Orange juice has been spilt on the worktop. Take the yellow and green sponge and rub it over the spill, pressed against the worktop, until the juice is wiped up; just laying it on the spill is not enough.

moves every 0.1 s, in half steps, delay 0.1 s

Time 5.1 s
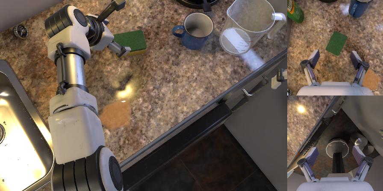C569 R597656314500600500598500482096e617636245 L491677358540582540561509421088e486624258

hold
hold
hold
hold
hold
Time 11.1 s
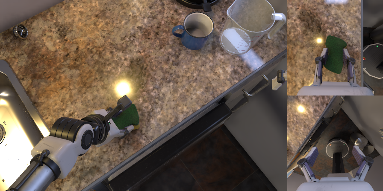C569 R597656313500600500598500482096e617636245 L498694305543582537559506419043e450613219

L495504559
L469504557
L450502543
L446502516
L455502483
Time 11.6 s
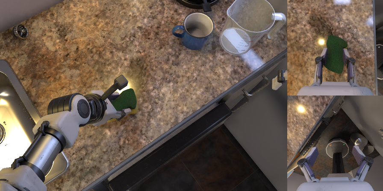C569 R597657314500600500598500482096e617636245 L491694316544582536558505419043e455613227

L478502457
L508502442
L532502441
L548502450
L546504475
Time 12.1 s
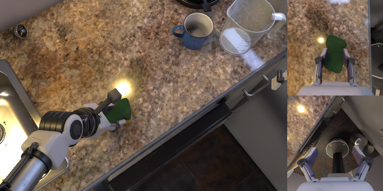C569 R597656313500600500598500482096e617636245 L493694306544582538559506419043e446617217

L536504505
L515504532
L492504550
L473504550
L466502539
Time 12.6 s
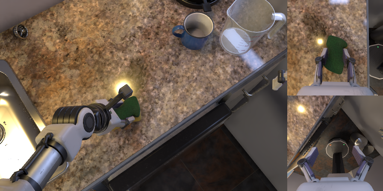C569 R598657313500600500598500482096e617636245 L495694312544582536559505419043e454612225

L472502522
L484502510
hold
hold
hold
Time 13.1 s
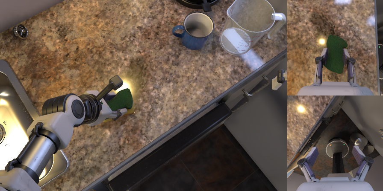C569 R597656313500600500598500482096e617636245 L491694315544582536558505419043e454613226

L501488509
L504470520
L508450540
L514438561
L521442585
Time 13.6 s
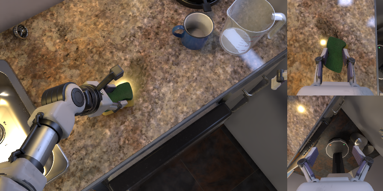C569 R597657314500600500598500482096e617636245 L492686323544582536559505419042e463609231

L526460601
L528482608
L527496610
L525514603
L524528594
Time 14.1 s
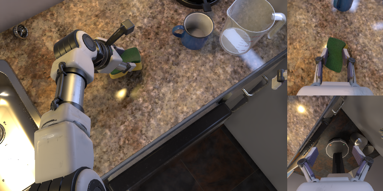C569 R597657314500600500598500482096e617636245 L498682349543583535558504419042e484616253

L518542573
L513546551
L506542527
L502530513
L501514504
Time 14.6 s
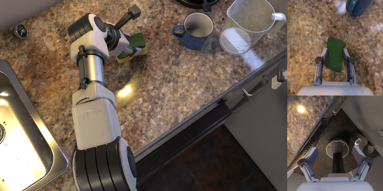C569 R597656314500600500598500482096e617636245 L501692361544582536558504419043e492632264

hold
hold
hold
L501504496
hold
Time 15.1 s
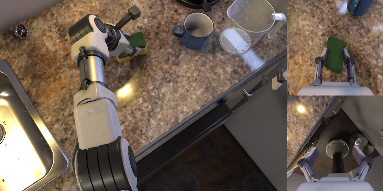C569 R597657314500600500598500482096e617636245 L501692361544582537559505419043e492633265

hold
L501498496
hold
hold
hold
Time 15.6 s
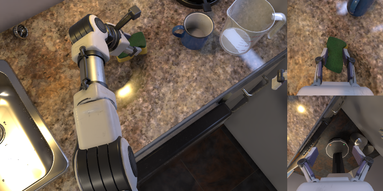C569 R597656314500600500598500482096e617636245 L501692361544582537559505419043e492633265

L501500496500500500540
L501500496500500500540
L501500496500500500540
hold
hold
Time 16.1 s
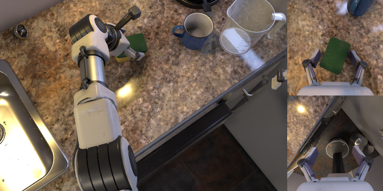C569 R597657314500600500598500482096e617636245 L501692362544582536558505419083e492633265

hold
hold
hold
hold
L501498496
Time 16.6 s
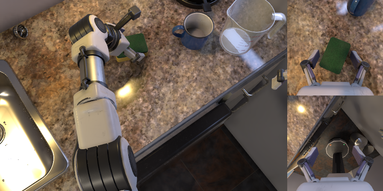C569 R597657314500600500598500482096e617636245 L501692362544582536558505419088e492633265

hold
L494492492
L487482487
L476456476
L470430463
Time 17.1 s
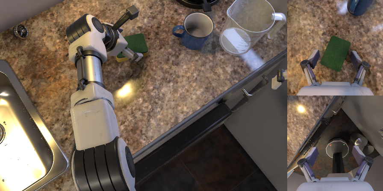C569 R597657314500600500598500482096e617636245 L498689360544582537558505419088e490630263

L474408451
L486400447
L498404449
L507416454
L512434464
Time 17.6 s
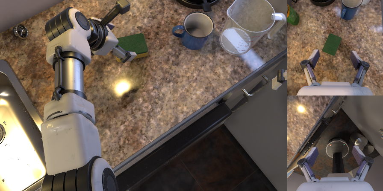C569 R597656314500600500598500482096e617636245 L495668349544582537559505419088e484613251

L513450473
L509472484
L505486491
hold
hold
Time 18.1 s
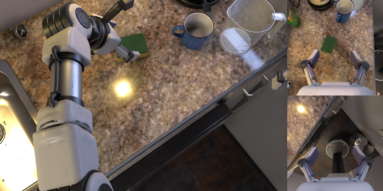C569 R597657314500600500598500482096e617636245 L496661346544582537559505419088e484609247

hold
hold
hold
hold
hold
